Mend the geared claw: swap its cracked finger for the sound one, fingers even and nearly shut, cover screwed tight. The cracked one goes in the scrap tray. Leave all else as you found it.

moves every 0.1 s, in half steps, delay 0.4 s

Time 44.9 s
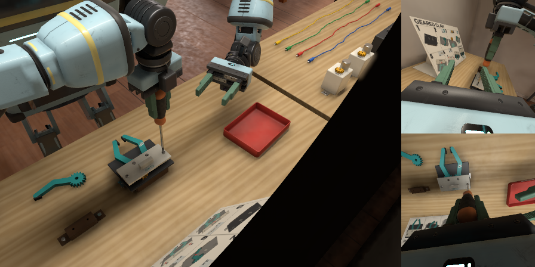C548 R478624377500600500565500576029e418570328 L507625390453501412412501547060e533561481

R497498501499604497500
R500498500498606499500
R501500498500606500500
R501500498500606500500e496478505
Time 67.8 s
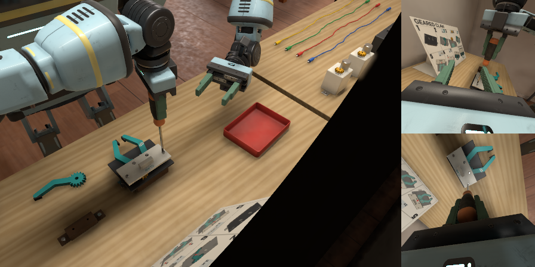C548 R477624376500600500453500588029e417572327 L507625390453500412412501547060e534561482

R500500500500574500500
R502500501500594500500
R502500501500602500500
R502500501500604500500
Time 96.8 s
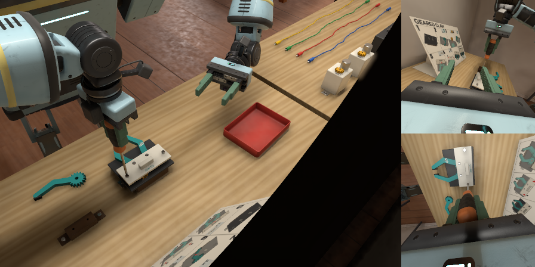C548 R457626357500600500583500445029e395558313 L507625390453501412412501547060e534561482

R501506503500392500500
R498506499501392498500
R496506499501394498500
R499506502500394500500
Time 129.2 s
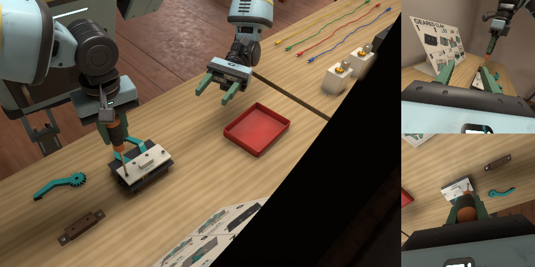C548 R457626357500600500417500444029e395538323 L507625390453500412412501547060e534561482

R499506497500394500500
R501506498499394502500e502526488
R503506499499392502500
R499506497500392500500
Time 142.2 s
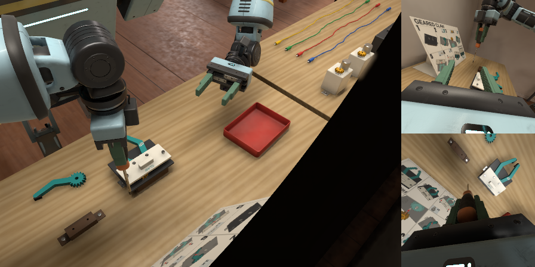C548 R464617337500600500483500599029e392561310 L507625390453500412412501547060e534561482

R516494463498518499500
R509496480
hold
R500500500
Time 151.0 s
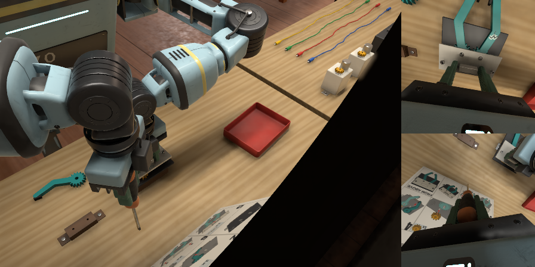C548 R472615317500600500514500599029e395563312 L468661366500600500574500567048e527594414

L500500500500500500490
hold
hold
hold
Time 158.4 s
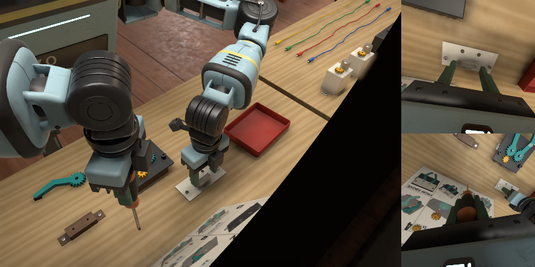C548 R472615317500600500514500599029e395564311 L504667361500600500574500568054e535596430

L426488539502520501500
L426494541502520501493
L424498541500520500500
L422500540500520500496
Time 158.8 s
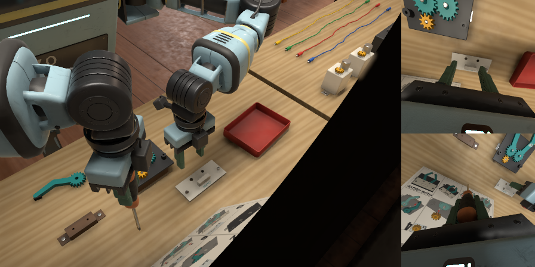C548 R471615317500600500514500599029e395564311 L496655366500600499576500565051e536591431

L424500541500520500500
L435506534502514501500
L453516521501506503500
L469522513e490512480
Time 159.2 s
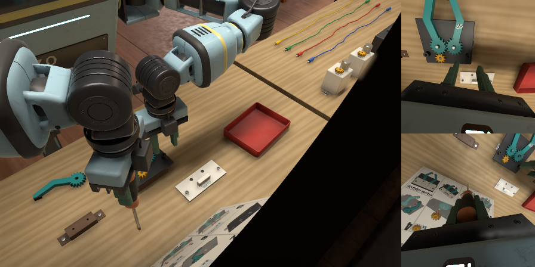C548 R472615317500600500514500599029e395564311 L477653375501600499586500552036e534590427

L477522512
L487514506500500500503
L495506503
hold
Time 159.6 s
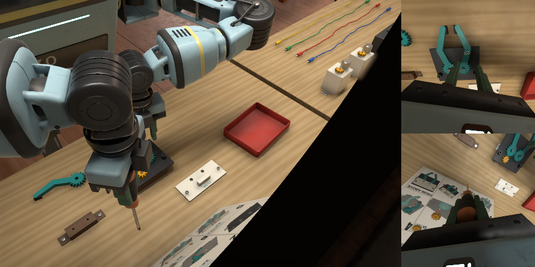C548 R471615317500600500514500599029e395564311 L465655381500600500590500544036e531593421

L500500500500500500495
hold
L500500500
hold
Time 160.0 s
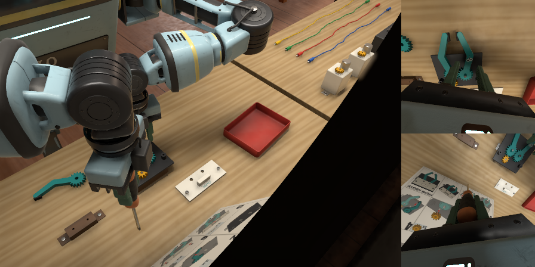C548 R471615317500600500514500599029e395564311 L462658382500600500590500544039e530594419

hold
L500506500
L500512500500500500503
L500518500500502500500
L500522500500502500495
L500522500
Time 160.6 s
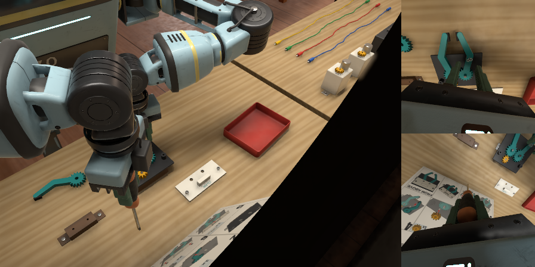C548 R472615317500600500514500599029e395564311 L462658382500600500590500544034e530594419

L502520501500500500497
L502520501
L500516500
L500510500
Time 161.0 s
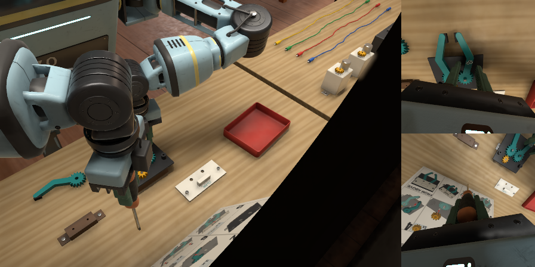C548 R472615317500600500514500599029e395564311 L462662382500600500590500544032e530597419

L500508500
hold
hold
L500506500500500500491
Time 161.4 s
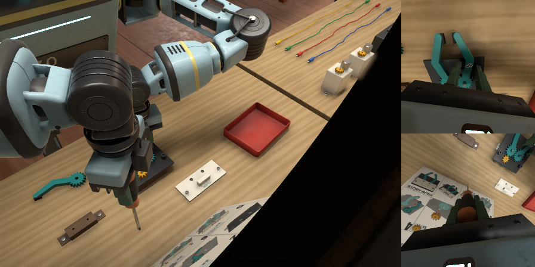C548 R472615317500600500514500599029e395564311 L463666382500600500590500544031e530599419

L500506500500502500469
hold
hold
hold
hold
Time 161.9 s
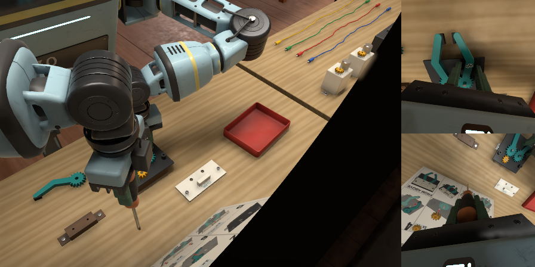C548 R471615317500600500514500599029e395564311 L463666382500600500590500544031e530599419

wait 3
L502504501
L502502501
L502498501
L502496501
L500492500
L500490500
L498488499
L497488501
L497488501
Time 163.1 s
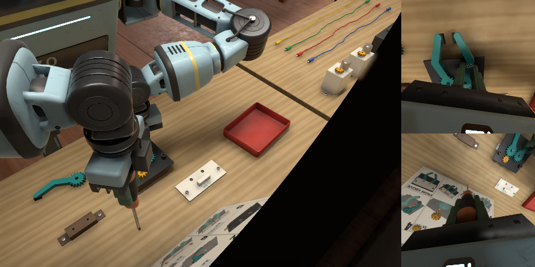C548 R472615317500600500514500599029e395564311 L463666382500600500590500543015e530599419

L499488502
L500486500
L500484500
L500484500
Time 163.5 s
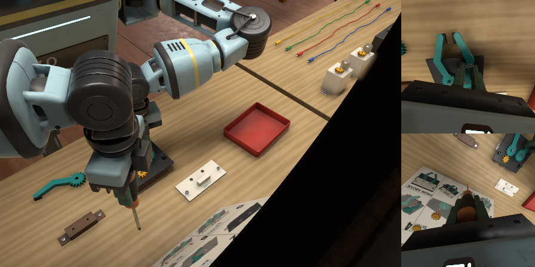C548 R472615317500600500514500599029e395564311 L463664382500600500590500543015e530598419

L500488500
L500494500
hold
hold
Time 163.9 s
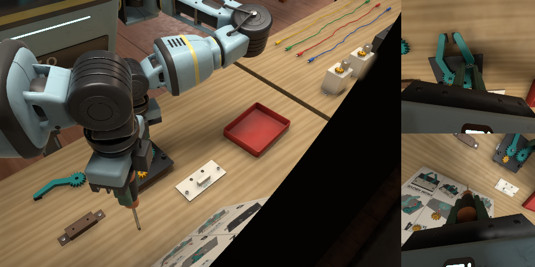C548 R472615317500600500514500599029e395564311 L463661383500600500590500543015e530596419

L513494506500494500500
L526488510500490500500
L541486515500482500500
L551488518500476500500
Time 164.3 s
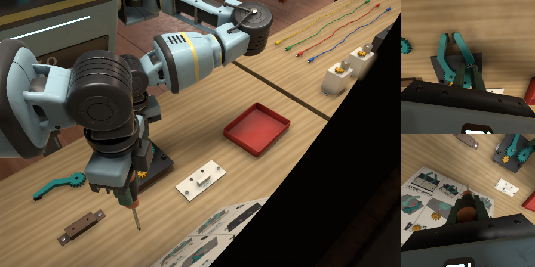C548 R472615317500600500514500599029e395564311 L463659383500600500590500543015e530595419

L557492518500470500500e523484564
L559498519500468500500
L558502521501466498500
L556506522503466499500
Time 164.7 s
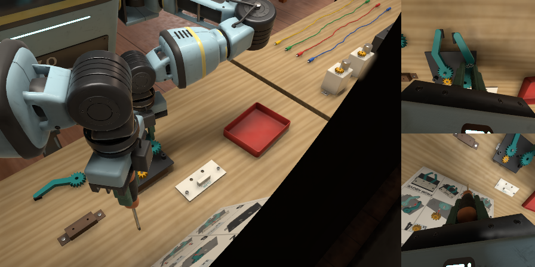C548 R471615317500600500514500599029e395564311 L466657384500600500588500547015e533594425

L555504520500468500500
L555502520500466500500
L556502522500466500500
L557502520500466500500
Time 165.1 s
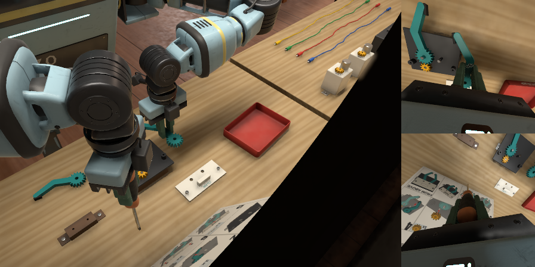C548 R472615317500600500514500599029e395564311 L480656389500600500573500569015e538592439

L557502518500468500500
L559502519501468498500
L561504520501466498500
L562506518500466500500
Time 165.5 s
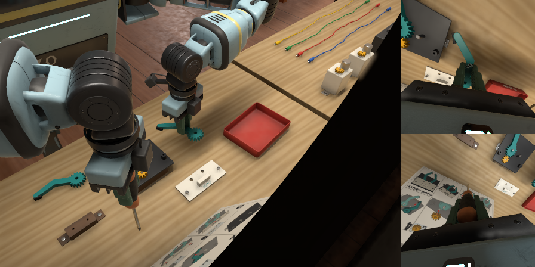C548 R472615317500600500514500599029e395564311 L492657393500600500553500585015e540592453

L560504517500466500500
L557502518501466498500e495488541
L555500520501466498500
L555502520498468499500
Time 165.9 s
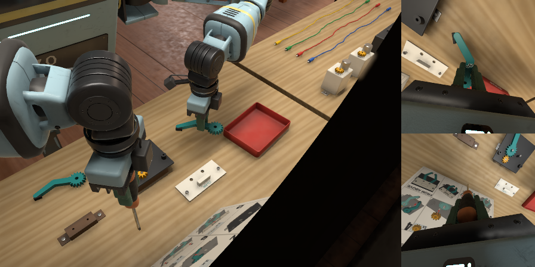C548 R472615317500600500514500599029e395564311 L505658397500600500531500595015e540591465

L557502518500468500500
L558500516500466500500
L557502518500466500500
L558504523500466500500
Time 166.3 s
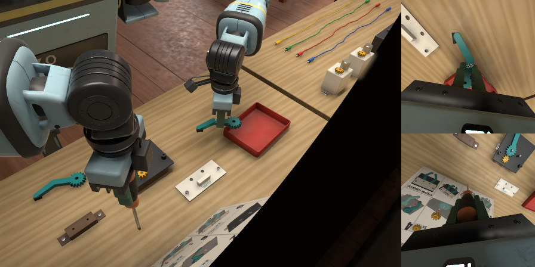C548 R472615317500600500514500599029e395563311 L517658401501600501506499600015e539589474

L558506523500468500500
L555510520501470498500
L545526517501476498500
L536538512499482497500
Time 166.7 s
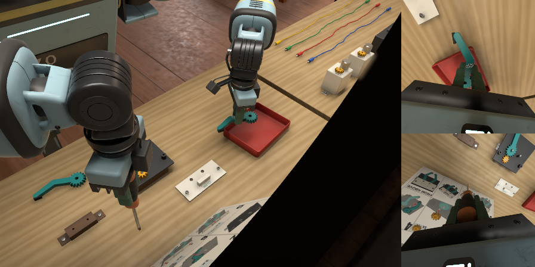C548 R472615317500600500514500599029e395564311 L530659405500600500481500598015e537589481

L525540508498488499500
L515534507500494500500
L505530504
L500528500
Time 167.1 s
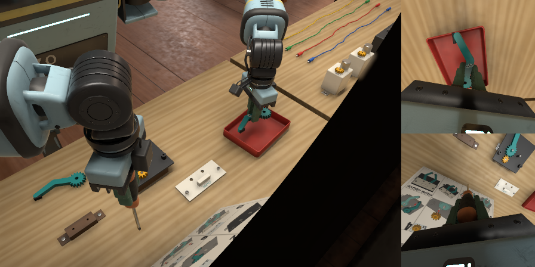C548 R472615317500600500514500599029e395563311 L541662410500600501460499592015e536589484

L498522499
L500514500
L500508500
hold
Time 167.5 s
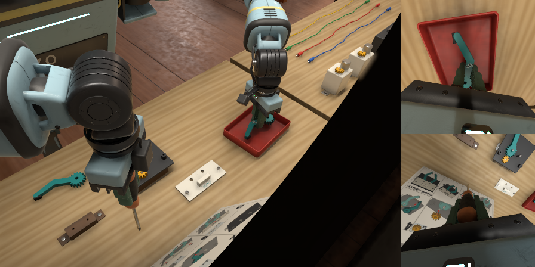C548 R472615317500600500514500599029e395563311 L545669411500600500455500589015e536591484

hold
L500500500500500500517
hold
hold
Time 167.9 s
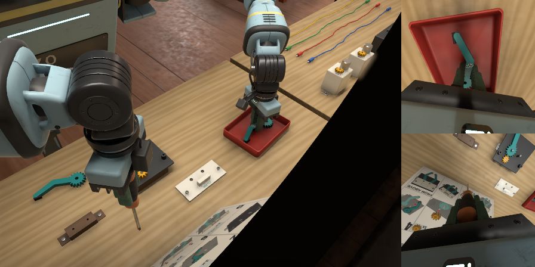C548 R472615317500600500514500599029e395563311 L545673411501600501455500589015e536592483

hold
L500498500
L500492500
L500482500
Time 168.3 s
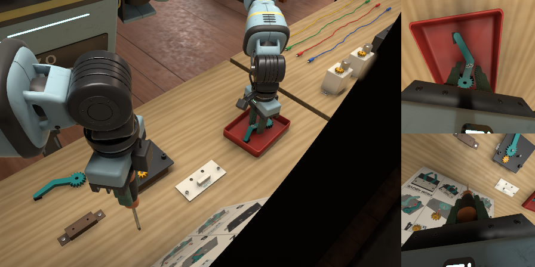C548 R472615317500600500514500599029e395564311 L545673411500600500455500589032e536592483

L498470499
L494460498
L479454493
L464450486
L450446484e504484493
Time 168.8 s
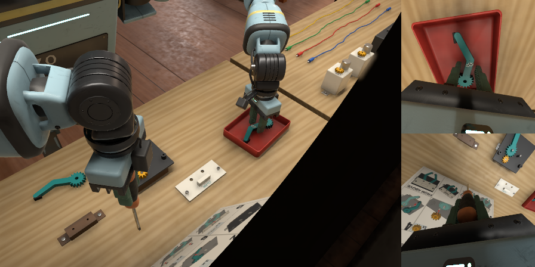C548 R472615317500600500514500599029e395564311 L545671411500600500455500589032e536591484

L443446482
L433462479
L425480472502504501500
L419492465502506501500
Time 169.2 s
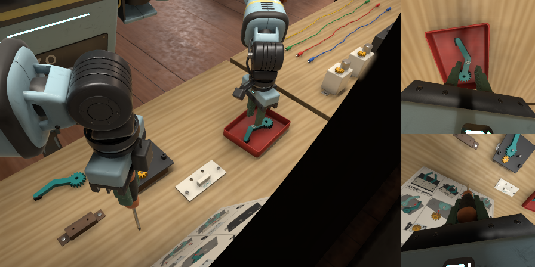C548 R472615317500600500514500599029e395564311 L540662410501600500455500589032e536590485

L417492465499506502500
L414494466499504502500
L412496467500504500500e509500432
L416498469500506500500
